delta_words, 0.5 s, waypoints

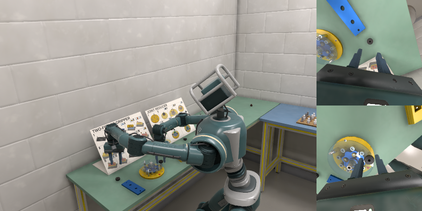R -32 794 1334, 0 100 1, 99 -1 13, 34. L -291 741 1258, 0 100 0, -100 0 3, 42. Base. Camera 861, -2 31 95, 100 6 0

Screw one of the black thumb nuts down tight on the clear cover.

R right 0 tipnear 1 ccw 66 B500500500
